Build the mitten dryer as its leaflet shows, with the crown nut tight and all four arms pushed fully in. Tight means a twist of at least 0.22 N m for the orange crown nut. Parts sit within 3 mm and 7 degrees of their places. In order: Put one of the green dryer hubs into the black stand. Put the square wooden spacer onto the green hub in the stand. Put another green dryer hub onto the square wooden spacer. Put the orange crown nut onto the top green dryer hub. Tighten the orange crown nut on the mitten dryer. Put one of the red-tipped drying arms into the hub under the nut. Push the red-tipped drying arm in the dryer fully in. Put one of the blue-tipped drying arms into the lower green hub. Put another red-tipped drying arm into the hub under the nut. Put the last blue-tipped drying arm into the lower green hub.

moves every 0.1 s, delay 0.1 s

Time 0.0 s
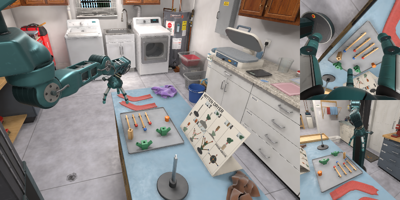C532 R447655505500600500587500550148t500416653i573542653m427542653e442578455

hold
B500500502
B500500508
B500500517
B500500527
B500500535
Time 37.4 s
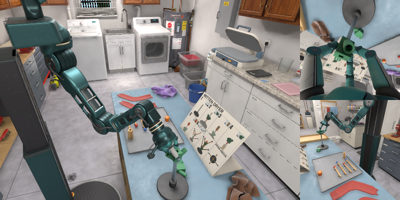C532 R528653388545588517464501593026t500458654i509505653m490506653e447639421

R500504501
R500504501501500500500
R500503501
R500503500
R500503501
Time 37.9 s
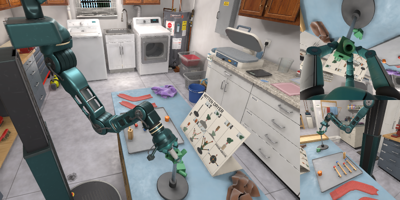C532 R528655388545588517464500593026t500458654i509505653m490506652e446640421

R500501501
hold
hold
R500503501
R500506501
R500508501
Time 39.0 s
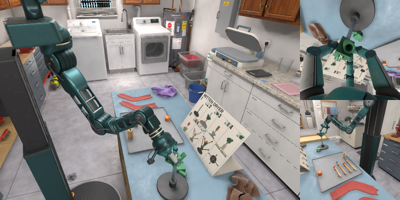C532 R528661388545588517464500593026t500458654i509505653m491505652e444642422

R500512501
R500512501
R500512501
R500512501
R500512501
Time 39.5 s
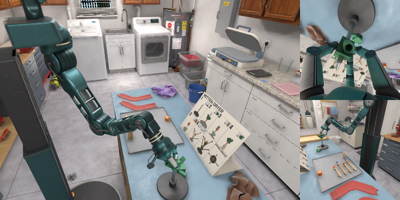C532 R528668388545588517464500593026t500458654i509505653m491505652e442643423

R501512501
R501512501
R500511501
R500510500
R500509500
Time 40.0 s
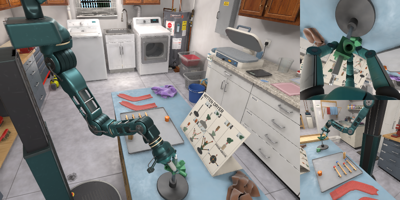C532 R528674388545588517464500593026t500458654i509505653m491505652e440644424

R500507500
R500504500
R500502500
hold
hold
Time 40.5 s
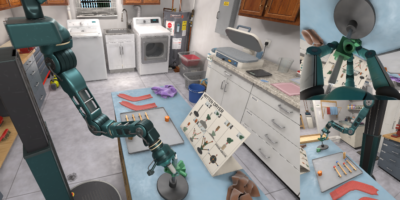C532 R528676388545588517464500593026t500458654i510505653m490505652e440644424

hold
R500503500
R500506500
R500508500
R500508500
R500510500
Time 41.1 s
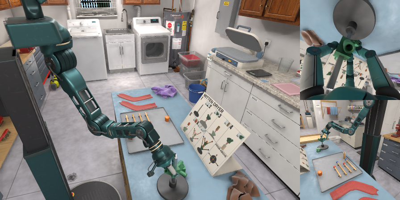C532 R528679388545588517464500593026t500458654i510505653m490505652e439645425

R500511500
R500511500
R500511500
R500511501
R500511501
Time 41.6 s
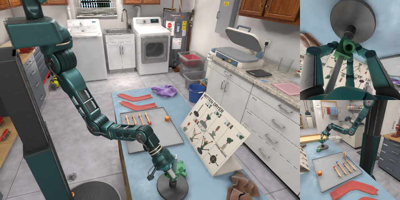C532 R528685388545588517464500593026t500458654i510505653m490505652e438645425

R500509501
R500508500
R500507500
R500505500
hold
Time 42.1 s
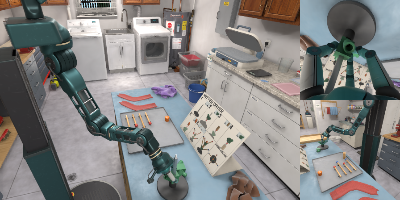C532 R528690388545588517464500593026t500458654i510505653m490505652e437646425

hold
hold
Rt500486501m501499500
Rm502499500
hold
Rt500489499i498499499m502499500
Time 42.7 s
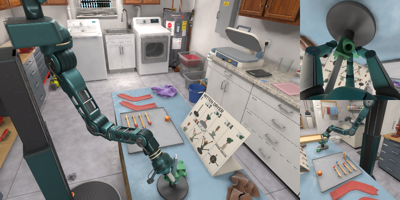C532 R528690389545588517464500593033t500445655i509505653m491505653e437646425

R500500499t500492498m502499499
Ri499499499
hold
hold
hold
R499499500
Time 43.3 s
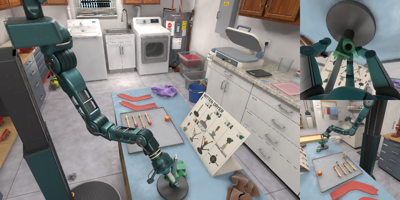C532 R528690389545588517464500593038t500438653i509505653m492505653e437646425

R497496502
R494490501
R491484499t500502500m499501500
R486477497t500503500
R482472497t500504500
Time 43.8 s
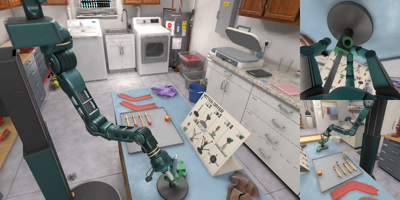C532 R525685388545588517464500593037t500438653i508505652m492505652e435647426

R476470500
R470470504
R468475515500498500500t500501500
R469482527499496501500
R472489536499493502500
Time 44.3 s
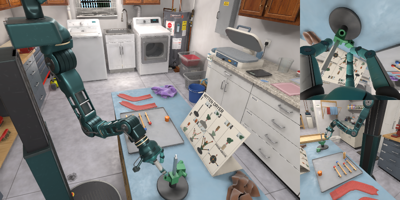C532 R510670392545588517463501593035t500442653i508504652m491505652e426651430

R476495540498490503500
R480499542498488504500
R482500543497486504500
R482501544497485503500
R482502544497485503500
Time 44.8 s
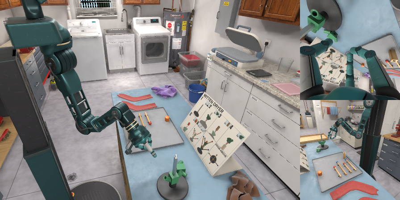C532 R498668414537591520445504583035t500442653i508504652m491505652e416654438

R482503544497484504500
R483504544497484504500
R484506544497484504500
R483507544497484504500
R481506543497484504500
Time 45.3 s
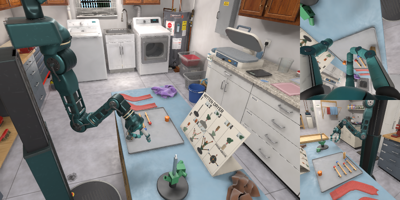C532 R488670438524594523423504564035t500442653i508504652m491505652e407655443

R479506543497484504500
R478507541497484504500
R478509540497484504500
R477512538498486503500
R475515535498488503500
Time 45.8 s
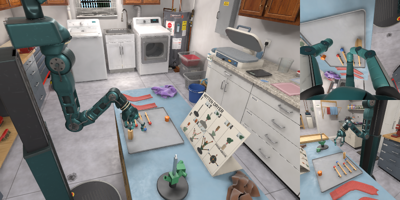C532 R476674460511597521408502539035t500442653i508504652m491505652e399655443

R477520527499491502500
R481523518500495501500
R488522510
R494519504
R497517501
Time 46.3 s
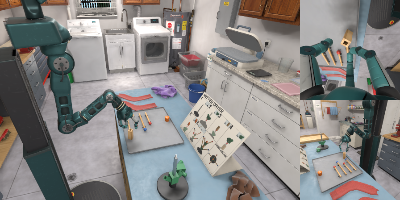C532 R466685471506598520404500528035t500442653i508504652m491505652e390654438

R499516500
R501515500
R502513499
R502510499
R503508499500500500500
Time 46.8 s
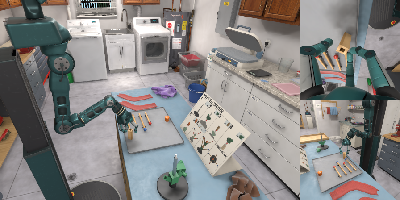C532 R467693471506598520404500528035t500442653i508504652m491505652e388654437

R503506499
R503503500
R502501500
hold
hold
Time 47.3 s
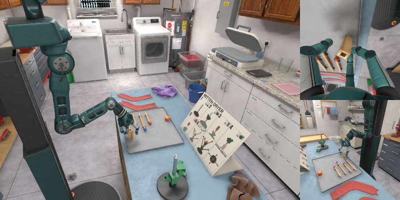C532 R468695470506598520404500528035t500442653i508504652m491505652e389654437

hold
R499500499
R499500498
R499500498
hold
hold
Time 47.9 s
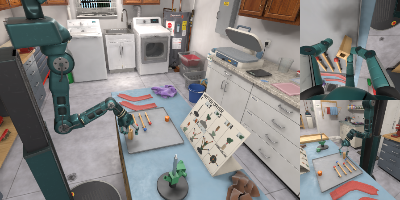C532 R467695470506598520404500528035t500442653i508504652m491505652e388654437

hold
Rt500513500
Rt500511501
Rt500510501
Rt500509501
Rt500509500
Rt500510500
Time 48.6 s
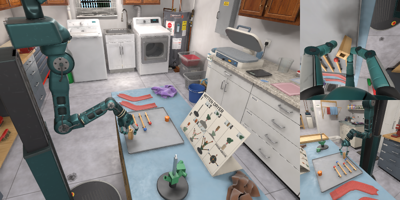C532 R467695470506598520404500528024t500458654i508504652m491505652e388654437

Rt500510499
Rt500509499
Rt500509499
Rt500510499
Rt500510499
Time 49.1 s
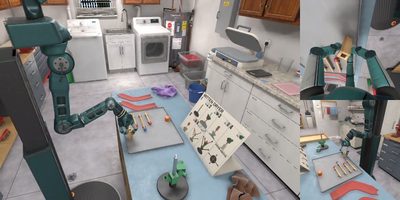C532 R467695470506598520404500528019t500466654i508505652m491505653e388654437

Rt500512497m501499500
Rt500514496m502499500
R500501500
Rt500514495m503498499
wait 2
R500500500
R500498500
R500497500
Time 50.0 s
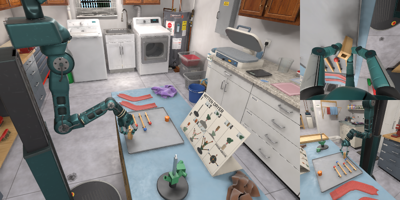C532 R467695470506598520404500528019t500468654i509505653m491505653e388654437

R500495500
R500495500
R501495500
hold
R500499500
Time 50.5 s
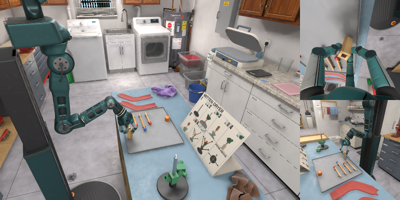C532 R467693470506598520404500528019t500468654i509505653m491505653e389654437

hold
hold
R503494498
R508489496
R514484492
R518482488500501500500
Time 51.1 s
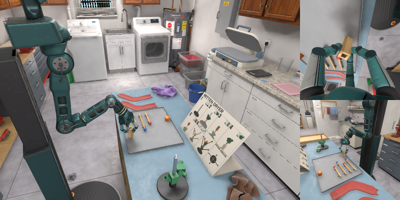C532 R470689468506598520404500528019t500468654i509505653m491505653e392654440

R522480483500503500500
R524479480500506500500
R525478478500509500500
R524479477499510500500
R523479476499511500500
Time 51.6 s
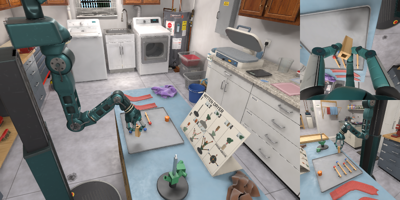C532 R483677457509598520408500540019t500468654i509505653m491505653e406655444

R523479476500512500500
R522479476500512500500
R522479475500513500500
R521479475500513500500
R519479475500513500500
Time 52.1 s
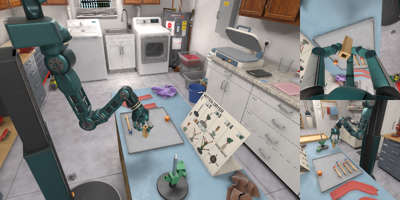C532 R495666444513598518420500560019t500468654i509505653m491505653e423653444

R519478474500513500500
R519477474499513500500
R519477474499513500500
R518477474500513500500
R517476473500513500500
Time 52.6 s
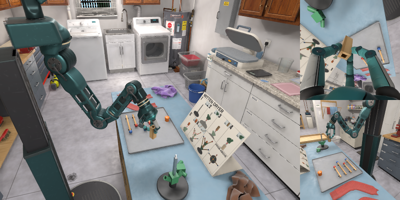C532 R505654430517598514437499577019t500468654i509505653m491505653e440646440

R517476472500512500500
R518477472500511500500
R518478472500511500500
R517479471499511500500
R516480471500510500500
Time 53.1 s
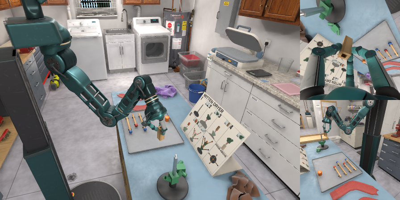C532 R516641412519598510456499590019t500468654i509505653m491505653e455636432

R516481470500509500500
R516482469500507500500
R516486468499505500500
R515490467499504500500
R515497469
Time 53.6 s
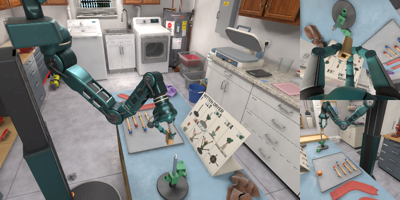C532 R524634395519598508466499594019t500468654i509505653m491505653e464626423

R514502474500501499500
R510505481
R507506487
R504506494
R501506498
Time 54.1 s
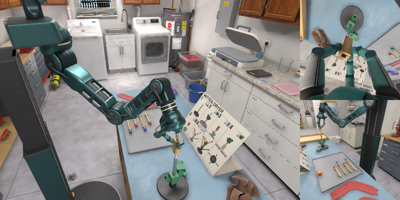C532 R529636387520598508467499594019t500468654i509505653m491505653e465623418

R500506500
R500504500
hold
hold
hold
R499503500
